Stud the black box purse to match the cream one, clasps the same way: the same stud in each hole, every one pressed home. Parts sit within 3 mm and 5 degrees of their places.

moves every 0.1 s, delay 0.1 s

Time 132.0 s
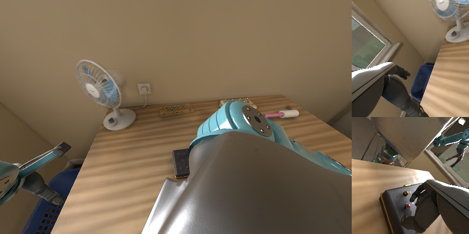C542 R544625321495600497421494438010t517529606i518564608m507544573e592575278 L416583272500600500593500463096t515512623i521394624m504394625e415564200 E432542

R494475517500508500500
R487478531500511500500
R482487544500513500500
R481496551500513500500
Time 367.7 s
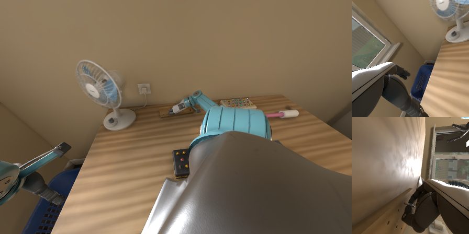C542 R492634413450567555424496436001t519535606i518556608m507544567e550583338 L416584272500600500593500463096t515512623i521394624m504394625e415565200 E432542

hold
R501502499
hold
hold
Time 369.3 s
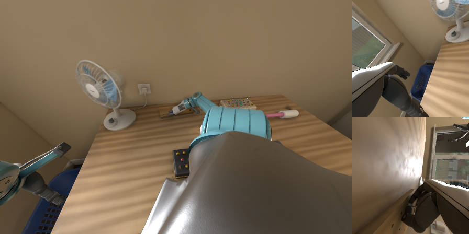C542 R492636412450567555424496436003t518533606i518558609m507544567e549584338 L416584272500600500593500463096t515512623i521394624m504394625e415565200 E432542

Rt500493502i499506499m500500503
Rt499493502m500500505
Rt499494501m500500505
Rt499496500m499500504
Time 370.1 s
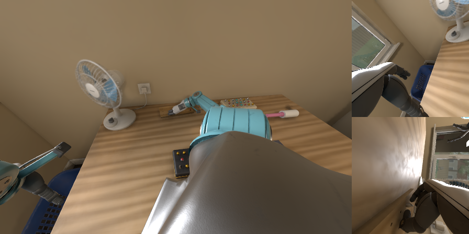C542 R492634412450567555423496436015t517524607i518565608m506543574e551583338 L416583272500600500593500463096t515512623i521394624m504394625e415564200 E432542

R499484499t501504500
R500483500
R500487500499502500500
R501494500497506501500
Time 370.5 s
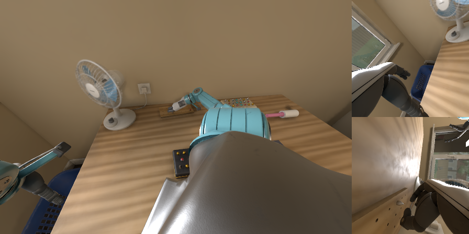C542 R492627412450567555423496436011t518528607i518565608m506543574e554581338 L416583272500600500593500463096t515512623i521394624m504394625e415564200 E432542

R501500499494510501500
R500502499491513501500
R500501499490516501500
R500500500490517502500
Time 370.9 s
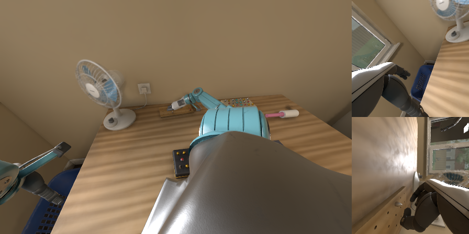C542 R493627412458572555414489449010t518529607i518565608m506543574e557582336 L416583272500600500593500463096t515512623i521394624m504394625e415564200 E432542

R500500500490517502500
R500501500490516502500e510495497
R501501500490516502500
R501501500490517501500
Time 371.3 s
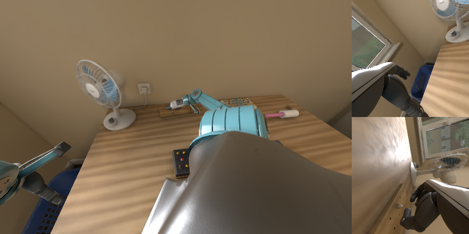C542 R493628412470579553405482474010t518529607i518565608m506543574e561581334 L416583272500600500593500463096t515512623i521394624m504394625e415564200 E432542

R500501500489517501500
R500501500489516502500
R500501500490516502500
R501501501490517501500
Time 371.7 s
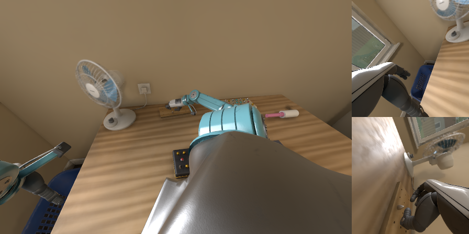C542 R494629412480587546403478501010t518529607i518565608m506543574e565578334 L416583272500600500593500463096t515512623i521394624m504394625e415564200 E432542

R500500501490517501500
R500501501489516502500
R500501501489516502500
R500501500490517502500
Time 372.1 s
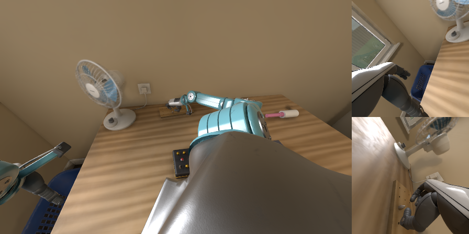C542 R494629412489593536406478527010t518529607i518565608m506543574e567571337 L416583272500600500593500463096t515512623i521394624m504394625e415564200 E432542

R500501500490517501500
R501500501489517501500
R501500502489517502500
R500500502490517502500
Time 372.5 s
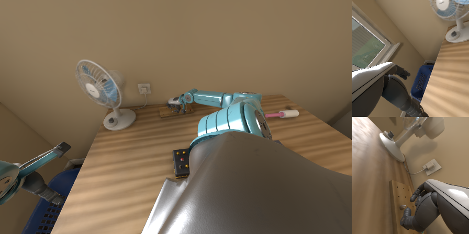C542 R495630411495597524416483552010t518529607i518565608m506543574e566565340 L416583272500600500593500463096t515512623i521394624m504394625e415564200 E432542

R501501502490517501500
R501500502490517501500
R501500502491515501500
R501501501493512501500
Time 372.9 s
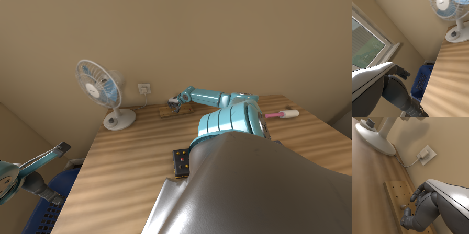C542 R495630412497599511432490572010t518529607i518565608m506543574e564567341 L416583272500600500593500463096t515512623i521394624m504394625e415564200 E432542

R501501500495508501500
hold
hold
hold
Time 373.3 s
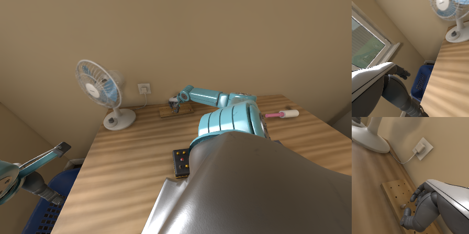C542 R495630412497600505439494579010t518529607i518565608m506543574e563567341 L416583272500600500593500463096t515512623i521394624m504394625e415564200 E432542

R497508499
R495515498
R496516499
R499513500
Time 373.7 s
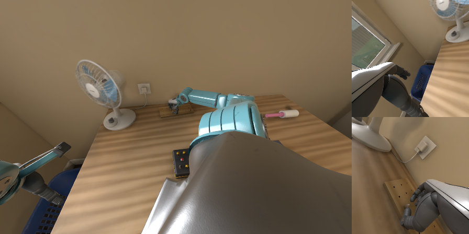C542 R494634411497600505439494579010t518529607i518565608m506543574e561568341 L416583272500600500593500463096t515512623i521394624m504394625e415564200 E432542

R500509500
R500506500
hold
R501503500
